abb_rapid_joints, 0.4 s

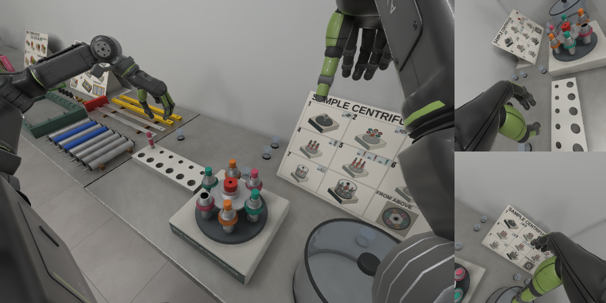R joints 131 34 -84 70 -89 99 -144, 520 -210 422, 0 0 -100, 100 0 0, 96, tips 15 -12 123, 21 106 124, 4 106 125, -13 107 122, -28 104 102. L joints 118 67 -97 98 116 -72 -21, 467 277 214, 1 0 -100, -60 80 -1, 31, tips 15 -24 124, 24 -70 125, 6 -70 125, -10 -40 66, -21 -39 60. Torso joints 331. Base. Camera 164 -307 550, 57 54 -62, 67 -74 -3
T_ROB_R: MoveAbsJ [131.1,34.2,-84.4,70.2,-89.4,98.7,-143.8], vmax, fine, tool0;
T_ROB_R: g_MoveTo 96.0;
T_ROB_R: Set_thumb [14.9,-12.0,123.1];
T_ROB_R: Set_index [21.1,105.6,124.2];
T_ROB_R: Set_middle [3.9,106.2,125.3];
T_ROB_R: Set_ring [-12.5,106.7,121.6];
T_ROB_R: Set_little [-28.2,104.4,102.2];
T_ROB_L: MoveAbsJ [118.3,66.9,-97.2,98.1,116.5,-71.6,-20.7], vmax, fine, tool0;
T_ROB_L: g_MoveTo 31.5;
T_ROB_L: Set_thumb [15.0,-23.6,124.5];
T_ROB_L: Set_index [24.1,-70.0,125.1];
T_ROB_L: Set_middle [6.1,-70.0,125.3];
T_ROB_L: Set_ring [-9.8,-40.5,65.7];
T_ROB_L: Set_little [-21.0,-38.8,59.5];
Set_torso [330.7];
Set_base [0.0,0.0,0.0];

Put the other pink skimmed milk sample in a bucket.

T_ROB_R: MoveAbsJ [131.2,34.1,-84.4,70.0,-89.4,98.7,-144.0], vmax, fine, tool0;
T_ROB_L: MoveAbsJ [117.8,72.7,-98.5,88.2,119.3,-78.0,-35.6], vmax, fine, tool0;
T_ROB_L: Set_thumb [14.9,-23.7,124.5];
T_ROB_L: Set_index [24.0,-70.3,125.0];
T_ROB_L: Set_middle [6.0,-70.6,125.5];
T_ROB_L: Set_ring [-9.8,-40.1,65.3];
T_ROB_L: Set_little [-20.9,-39.5,59.5];
Set_torso [329.8];
Set_base [-0.1,0.0,0.0];
